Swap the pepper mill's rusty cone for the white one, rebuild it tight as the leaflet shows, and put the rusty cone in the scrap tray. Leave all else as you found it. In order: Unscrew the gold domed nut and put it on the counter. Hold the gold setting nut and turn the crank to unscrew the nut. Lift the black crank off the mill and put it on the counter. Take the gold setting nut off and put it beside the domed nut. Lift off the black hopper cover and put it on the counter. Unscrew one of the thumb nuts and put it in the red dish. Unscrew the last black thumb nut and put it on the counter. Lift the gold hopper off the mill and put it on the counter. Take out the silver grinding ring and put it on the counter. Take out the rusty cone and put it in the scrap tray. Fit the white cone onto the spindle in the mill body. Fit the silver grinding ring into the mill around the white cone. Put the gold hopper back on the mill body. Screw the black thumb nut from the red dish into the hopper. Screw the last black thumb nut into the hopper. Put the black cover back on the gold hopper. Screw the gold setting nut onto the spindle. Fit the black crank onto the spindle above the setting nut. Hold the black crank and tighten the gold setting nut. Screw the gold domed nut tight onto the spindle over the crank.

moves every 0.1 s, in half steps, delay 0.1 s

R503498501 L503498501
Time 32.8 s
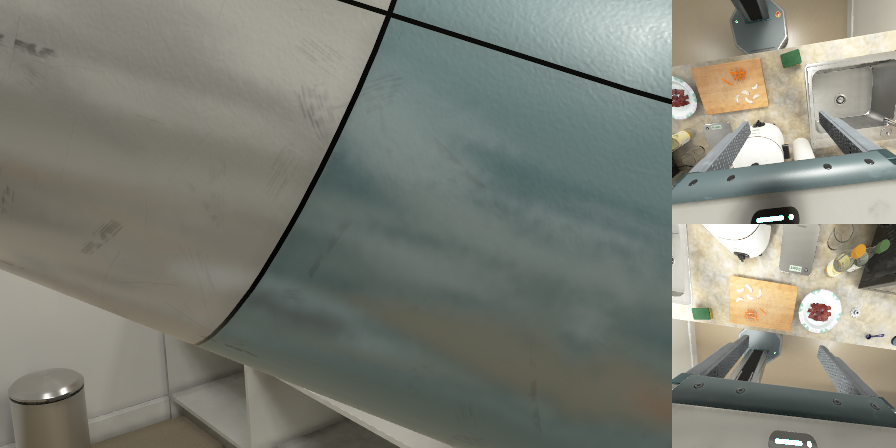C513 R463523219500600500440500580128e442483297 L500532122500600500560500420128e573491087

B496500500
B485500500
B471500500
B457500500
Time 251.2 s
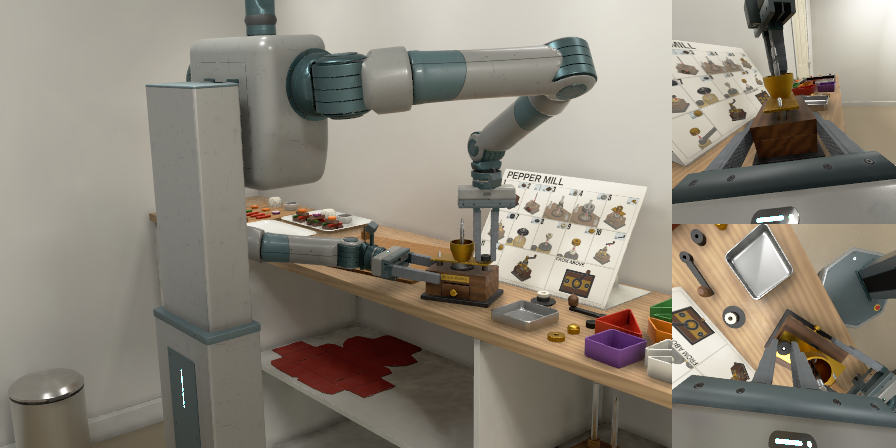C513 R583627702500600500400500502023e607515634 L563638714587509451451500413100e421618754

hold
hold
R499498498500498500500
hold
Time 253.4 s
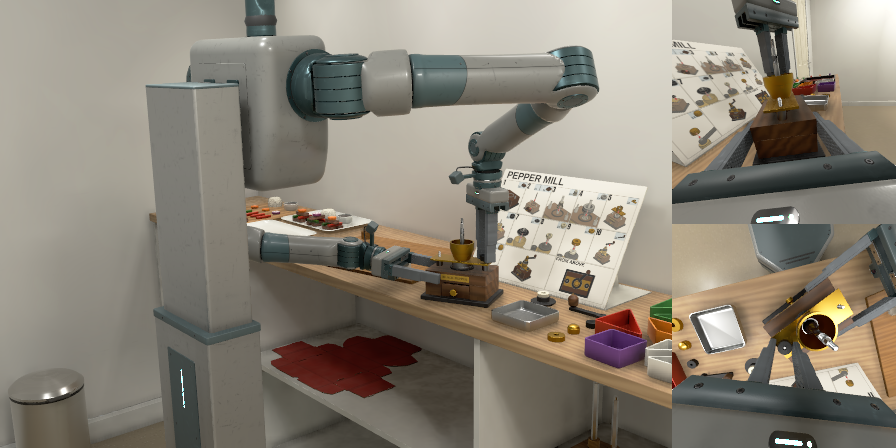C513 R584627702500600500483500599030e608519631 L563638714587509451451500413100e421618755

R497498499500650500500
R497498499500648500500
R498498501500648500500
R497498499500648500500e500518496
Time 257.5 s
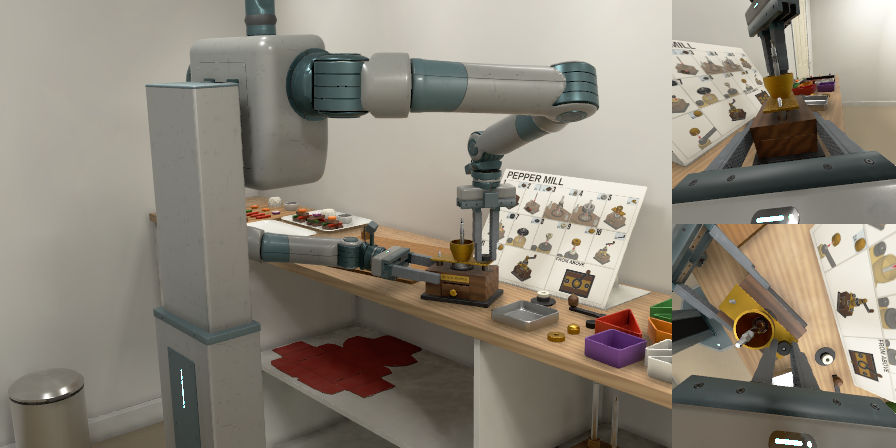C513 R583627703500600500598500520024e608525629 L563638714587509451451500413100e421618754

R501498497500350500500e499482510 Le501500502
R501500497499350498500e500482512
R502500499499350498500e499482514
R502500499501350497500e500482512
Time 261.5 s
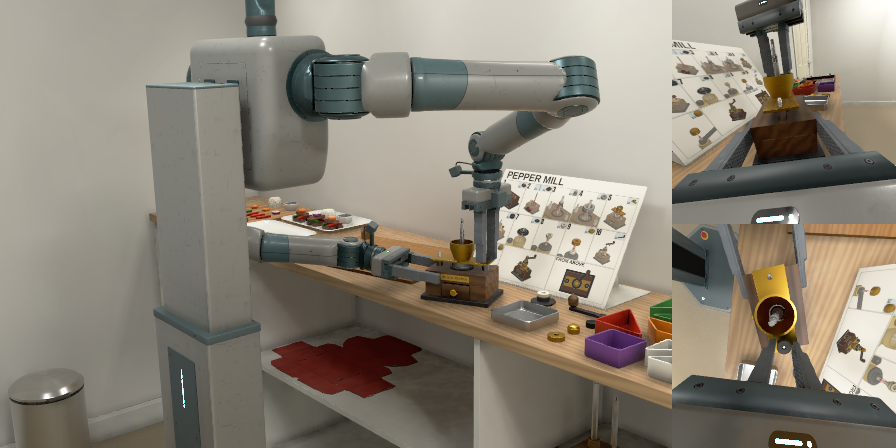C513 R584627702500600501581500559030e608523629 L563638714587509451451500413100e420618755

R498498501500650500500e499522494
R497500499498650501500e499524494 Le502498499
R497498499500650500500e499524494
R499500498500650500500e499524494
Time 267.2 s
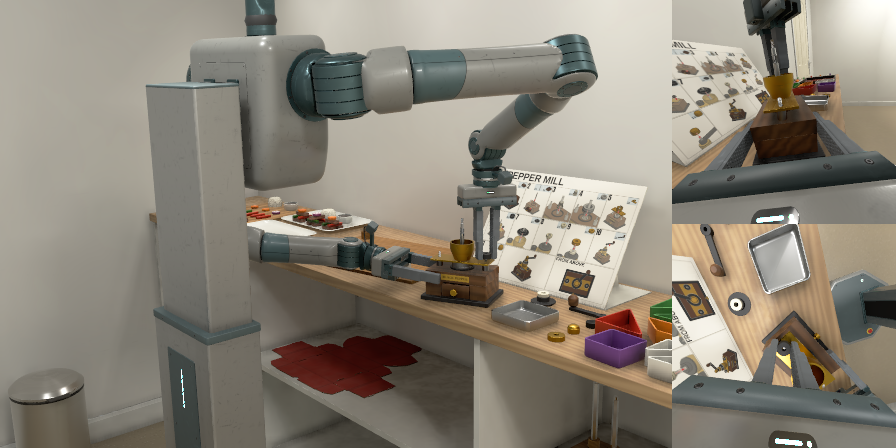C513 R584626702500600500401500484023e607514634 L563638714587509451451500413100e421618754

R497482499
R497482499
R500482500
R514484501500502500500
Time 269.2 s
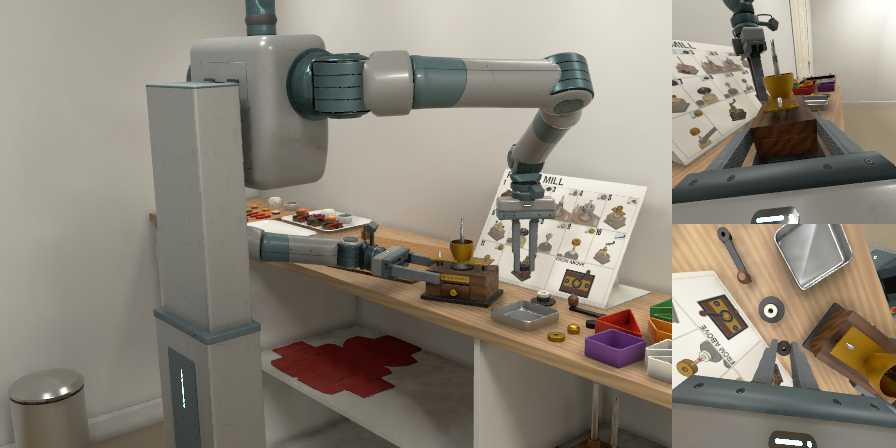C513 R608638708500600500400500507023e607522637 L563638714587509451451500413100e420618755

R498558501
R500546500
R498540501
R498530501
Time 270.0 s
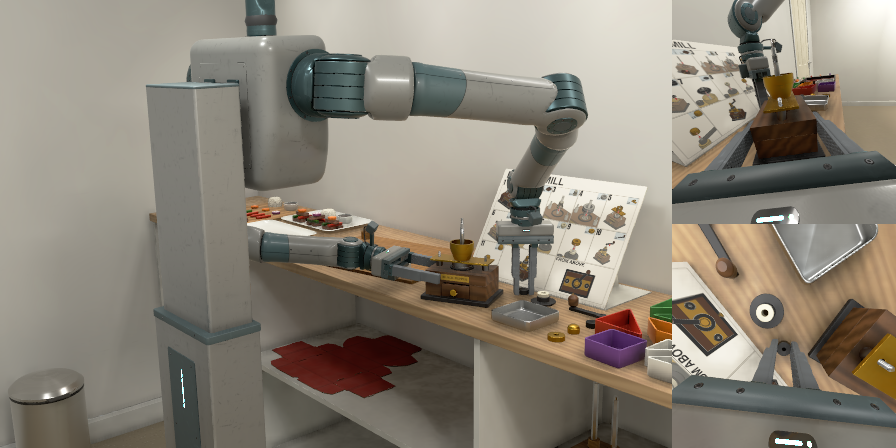C513 R608651708500600500400500510023e605532640 L563638714587509451451500413100e420618755

hold
hold
hold
R499498498498500501514
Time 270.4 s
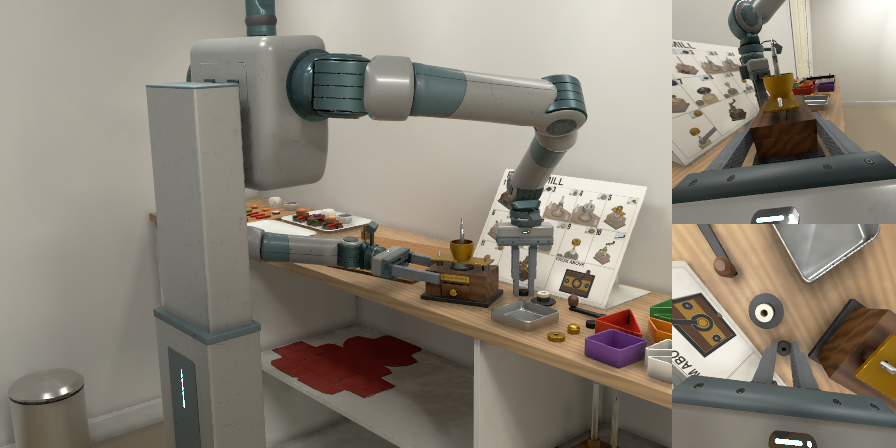C513 R608652708500600500400500510023e605533641 L563638714587509451451500413100e421618755

R499498498498500501513
hold
R497498499500500500500
R497488499
R499472498
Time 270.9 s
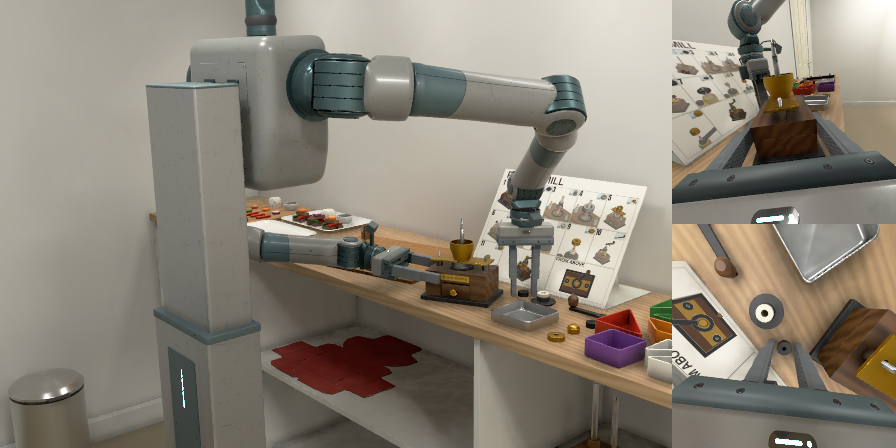C513 R608652708500600500401500510036e605533641 L563638714587509451451500413100e421618755

R499456498e504470495
R499446498
R499442498
R496442498 L500498500500496500500
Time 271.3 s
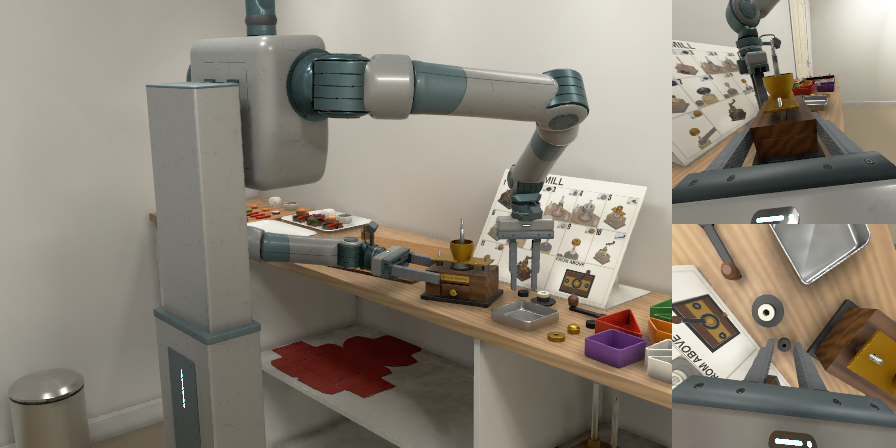C513 R608647708500600500400500510036e606529640 L563638714587509451450500413100e421618754

R497450499
R497466499
hold
hold
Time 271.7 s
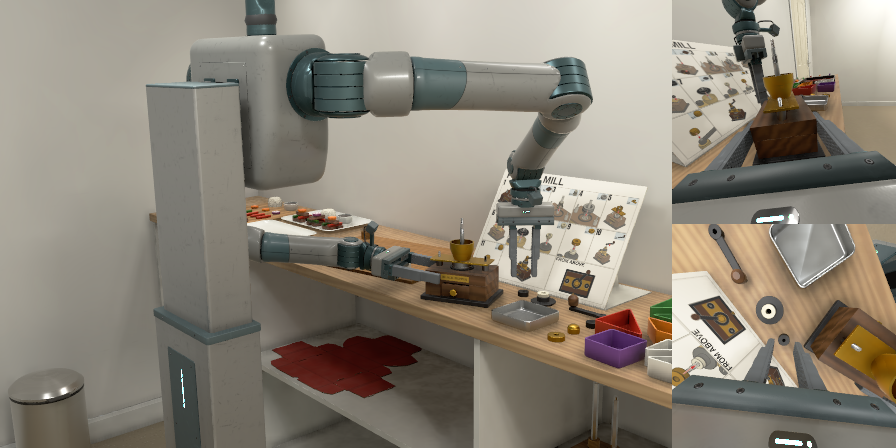C513 R608640708500600500401500510036e607524638 L563638714587509451451500413100e421618754

hold
hold
hold
R481470515500506500524
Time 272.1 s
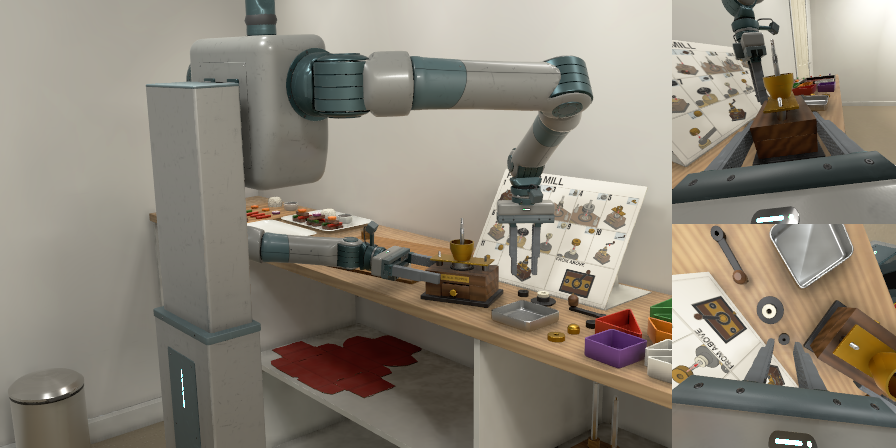C513 R608638708500600500401500510036e607523637 L563638714587509451451500413100e420618754

R463440532500510500500e496464525
R450416546500514500500e494448533 Le504500502
R446408551500514500500e492446539
R442406551500516500500e490446540 Le503500505
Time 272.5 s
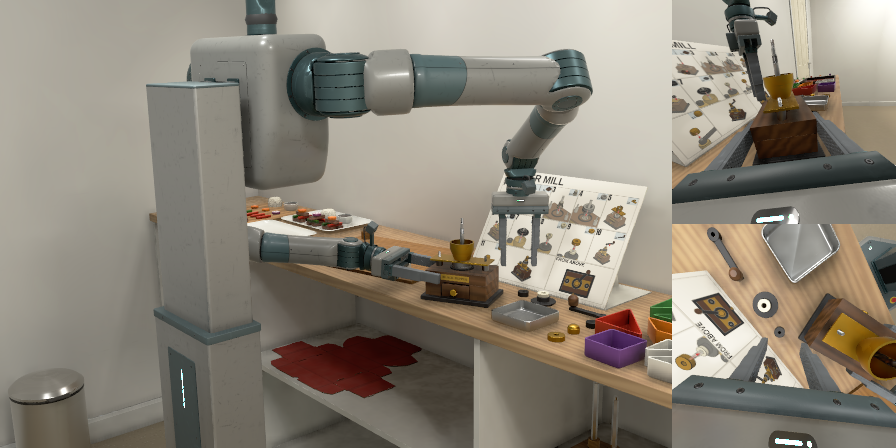C513 R605634711500600500401500513060e606519640 L563638714587509451451500413100e420618754

R441408550500516500514e488446539
R435430535500516500500
R433452520500516500500
R432472506500516500500
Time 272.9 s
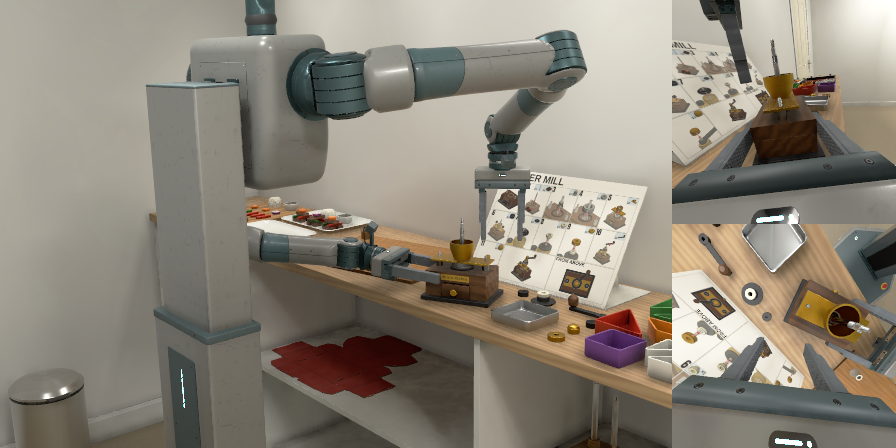C513 R595618720500600500403500523074e605510645 L563638714587509451451500413100e420618755

R433482499500516500500
R432484497500516500500
R434486494498516501500
R442490482498516501500e496488509
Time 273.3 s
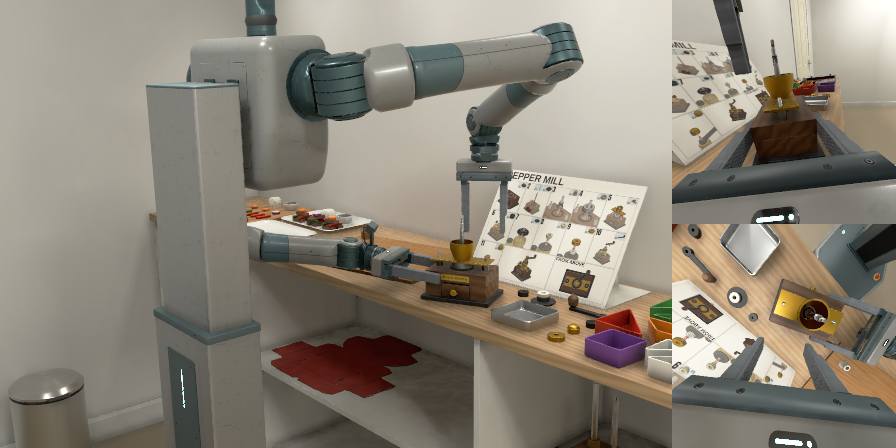C513 R585614721501600500405500531074e604507648 L563638714587509451451500413100e420618755

R453496469498516501500e500490496
R460500458500516500500e505492484
R463502452501516502500e507496475
R465502451501516502500
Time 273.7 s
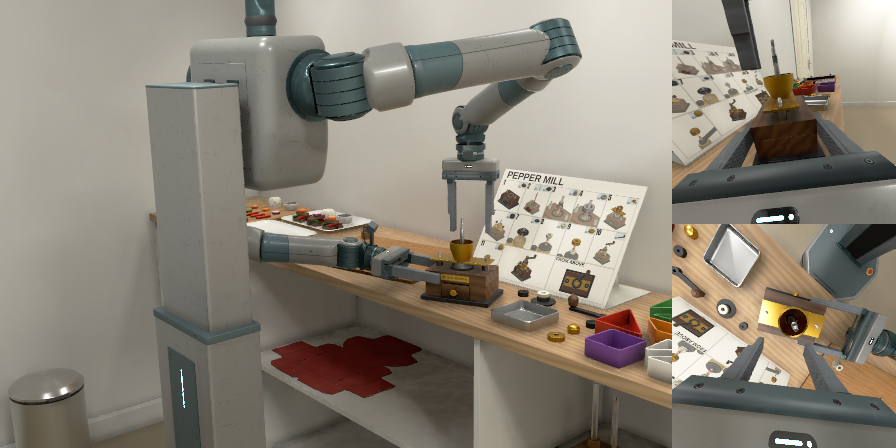C513 R577614717500600500408501539074e604505648 L563638714587509451451500413100e421618755

R468502451500514500500
R476500465500510500500
hold
R492498491
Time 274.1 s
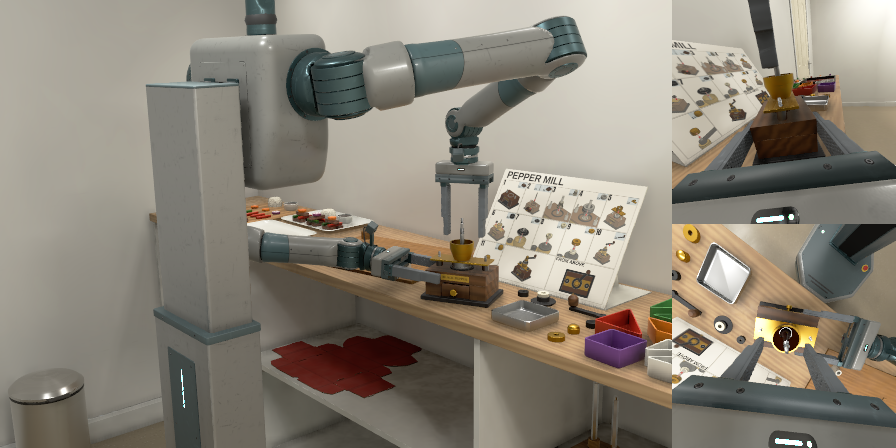C513 R572614710500600500411500546074e605505644 L563638714587508451451500413100e420618754

hold
hold
hold
hold
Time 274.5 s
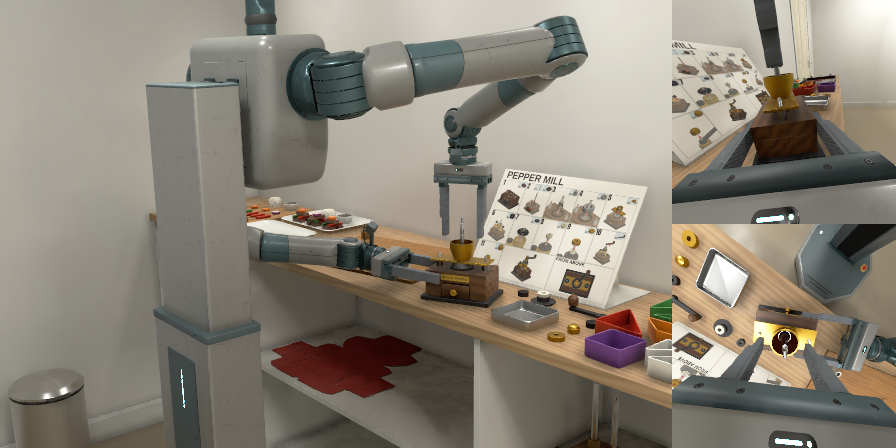C513 R571614709500600500412500547074e605505643 L563638714587509452451500413100e420618754

hold
R499500498
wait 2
R500510500500500500503
R498518501500500500496
R497526502
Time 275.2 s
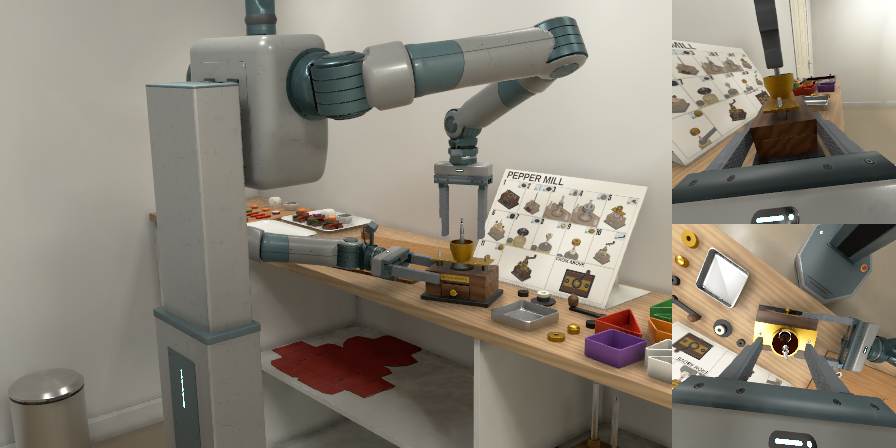C513 R571615709500600500412500547076e605505643 L563638714587508451451500413100e420618754

R497528502500500500497
R496528500
R497524499500500500497
R497522499
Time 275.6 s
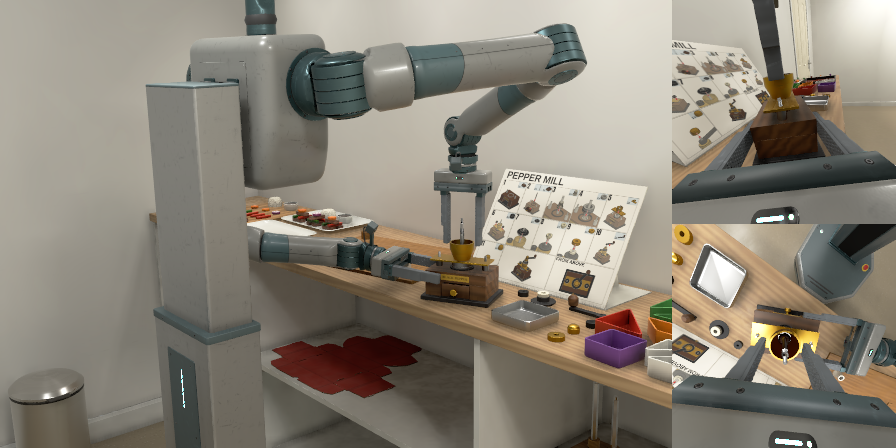C513 R571619709500600500412500547064e605508645 L563638714587509452451500413100e420618754

R498520501
R496514500
hold
R497502499
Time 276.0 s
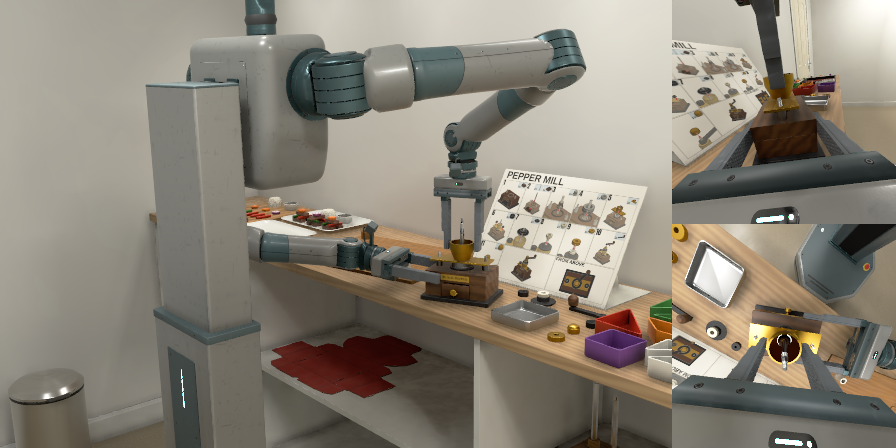C513 R571622710500600500412500547064e605511645 L563638714587509452451500413100e420618754

R499500498500500500478
hold
hold
hold
hold
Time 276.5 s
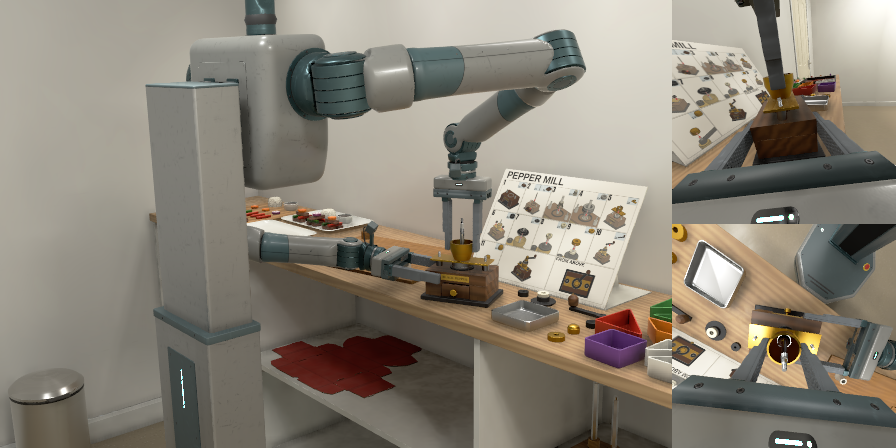C513 R571623710500600500412500547057e605511646 L563638714587509452451500413100e420618754

hold
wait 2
R497496499
R497494499
R497492499
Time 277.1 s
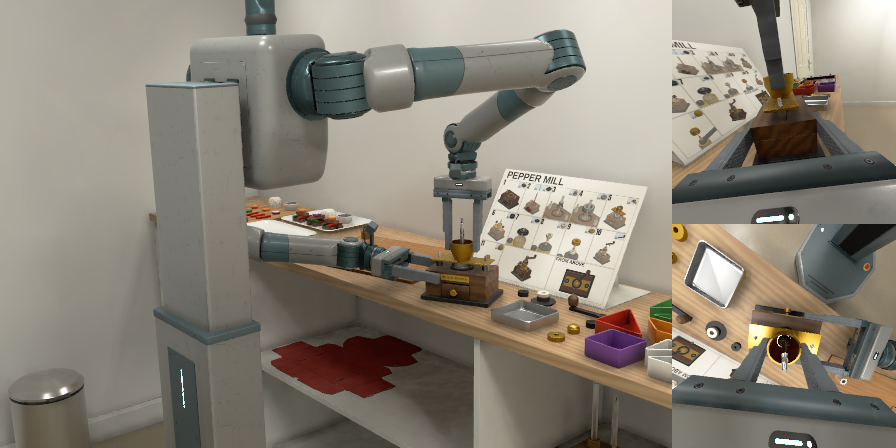C513 R571623710500600500412500547057e605511646 L563638714587509452451500413100e420618755

R497490499
hold
R499490498
R500488500
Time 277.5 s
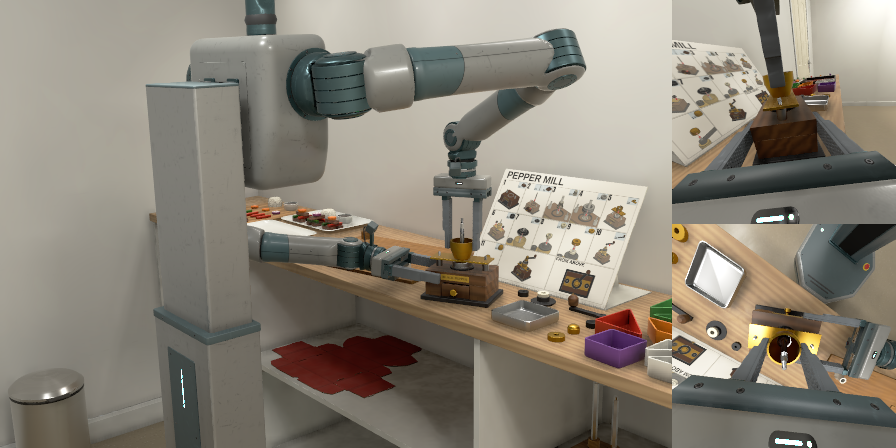C513 R571622710500600500412500547057e605511645 L563638714587509451451500413100e420618755

R500484500
R500482500
R499480498
R500480500
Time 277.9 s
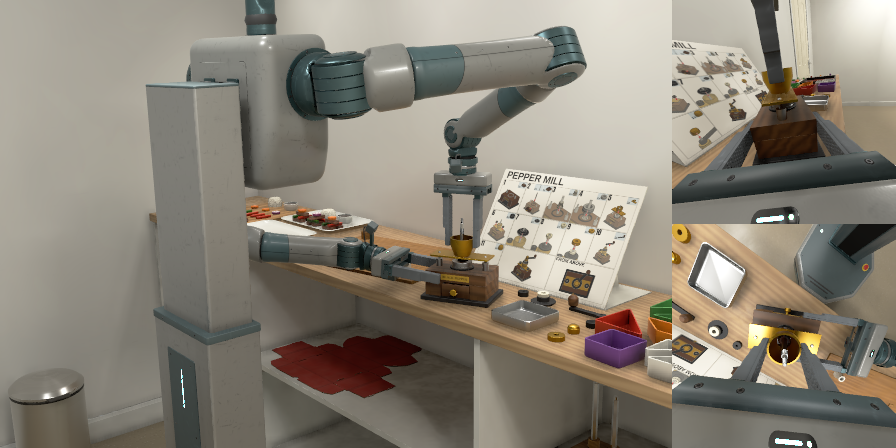C513 R571620710500600500412500547057e605509645 L563638714587509451451500413100e420618755

R500482500e498484501
R500486500
hold
hold
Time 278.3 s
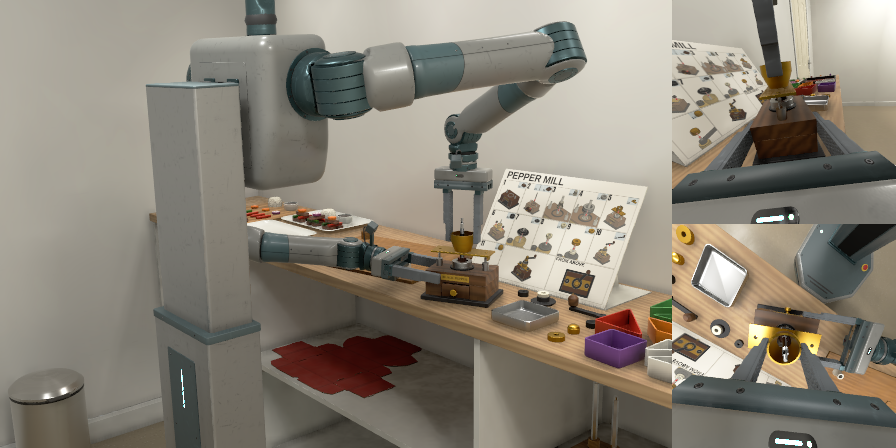C513 R571618710500600500412500547057e605507645 L563638714587509451451500413100e420618755

hold
R497478499
R496460498
R496444498
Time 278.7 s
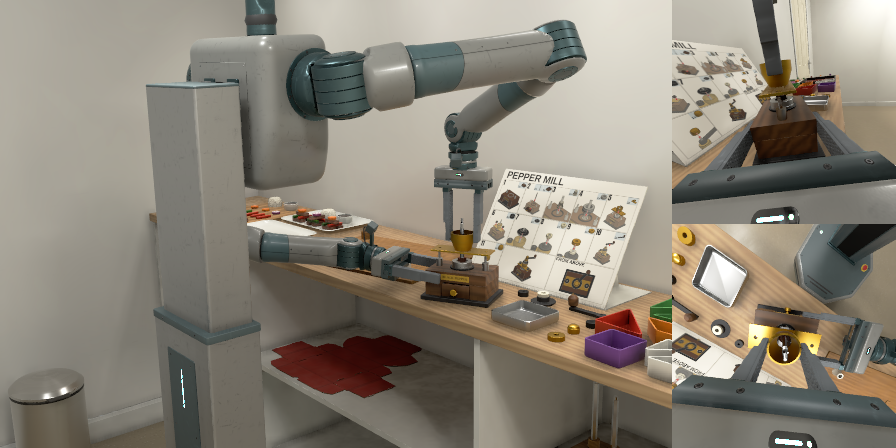C513 R571616710500600500412500547057e605507645 L563638714587509451451500413100e420618755

R498438497
R499428498
R500418500
R497410499e493442483
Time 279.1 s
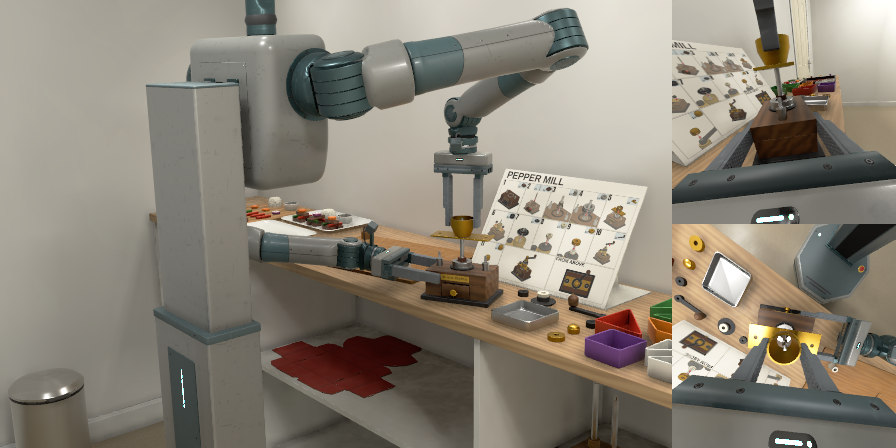C513 R571608710500600500412500547057e604501642 L563638714587509451451500413100e420618755

R498412501e490444487
R501434522e489460509
R506462547e486484533
R509484569e485500555
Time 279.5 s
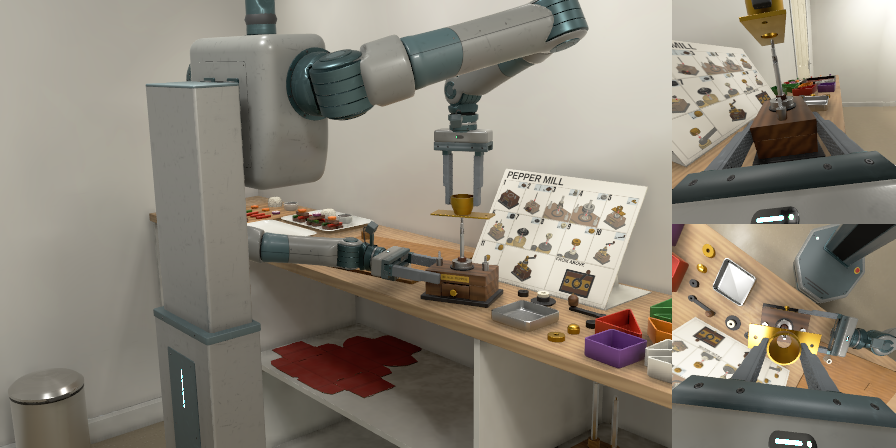C513 R571594711500600500412500547057e603493640 L563638714587508451451500413100e420618754

R510496579
R513498580
R514502577
R509514569
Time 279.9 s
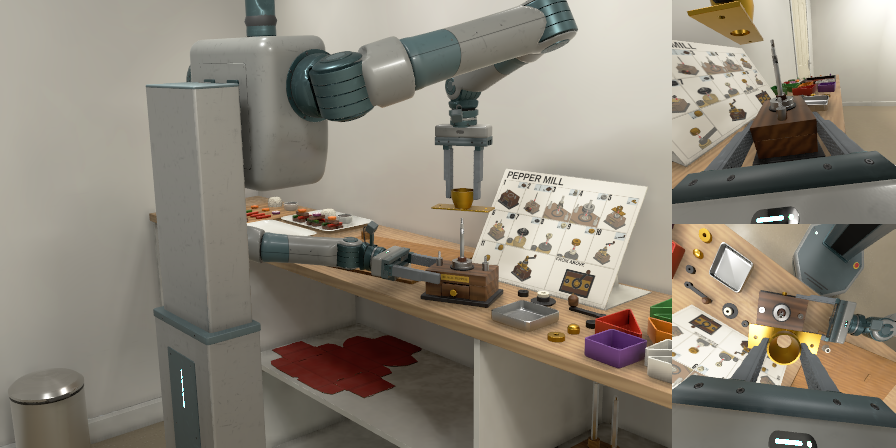C513 R573593722499600499412500547057e601493649 L563638714587509452451500413100e420618755

R504528560
R499538551
R499542547e486532549
R498544545
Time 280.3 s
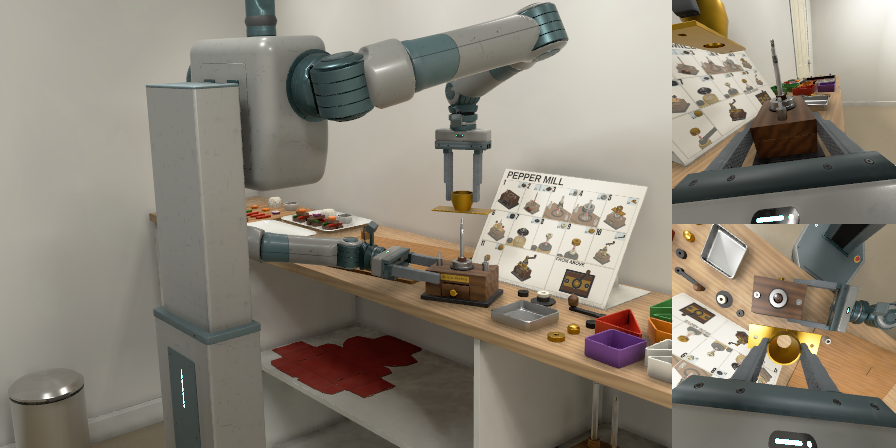C513 R575598733499600499412500547057e599497657 L563638714587509451451500413100e421618755

R498546545
R498558533
R499574519
R500586504e497558523
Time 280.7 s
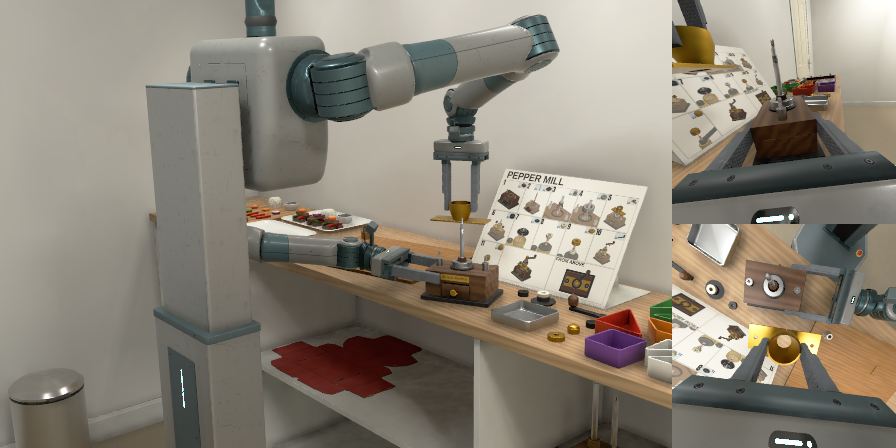C513 R575606739500600499412500547057e597503665 L563638714587509451451500413100e421618756

R499592498e498560517
R497592495e496562518
R495592496e495562516
R497592495e494562515
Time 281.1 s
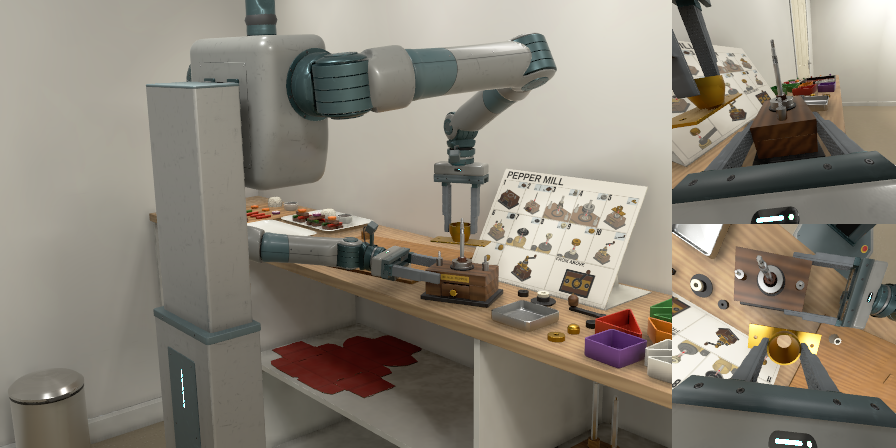C513 R575621740500600500412500547057e597512668 L563638714587509451451500413100e420618755

R498586497e491562517
R498572497e493554511
R499556498e493542511
R499544498
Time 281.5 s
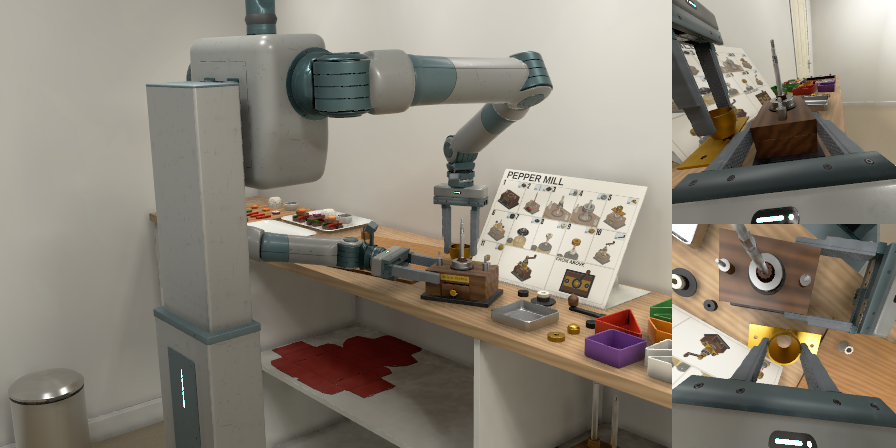C513 R574634739500600500412500547057e596521670 L563638714587509451451500413100e420618754

R499538498
R499534498
R499532498
R499526498
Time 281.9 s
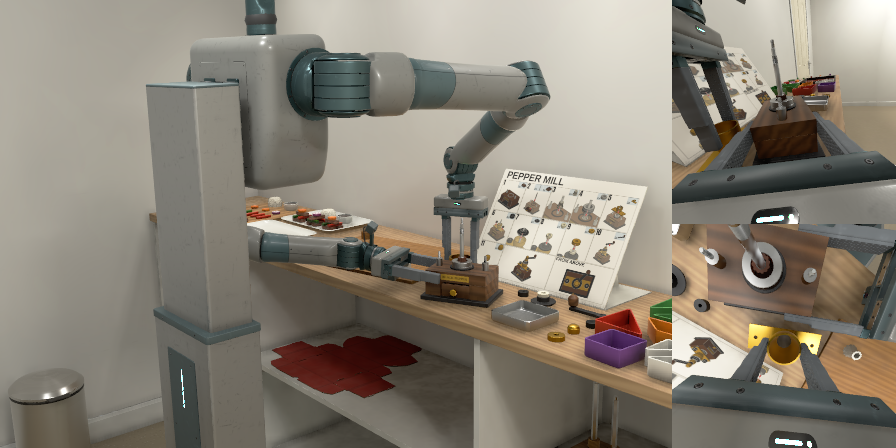C513 R575640739500600500412500547057e595526671 L563638714587509451451500413100e420618755

R499518498
R499512498
R499510498
hold
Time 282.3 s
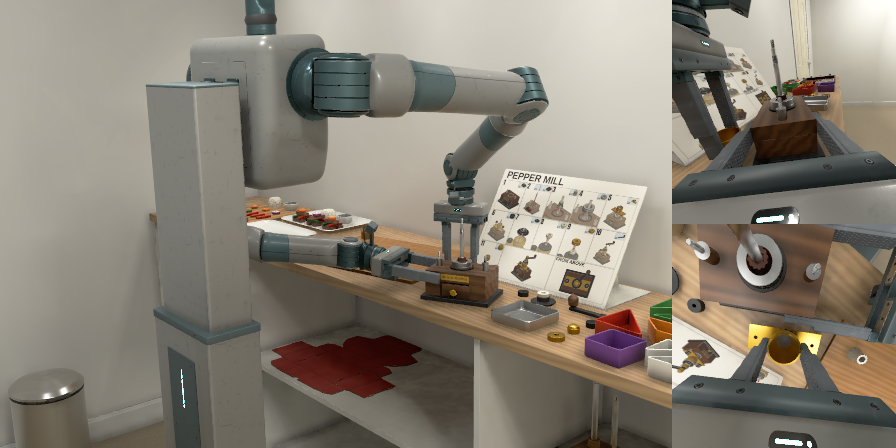C513 R575644740500600500412500547057e594529672 L563638714587509451451500413100e420618755

hold
hold
hold
R499498498500500500515
hold
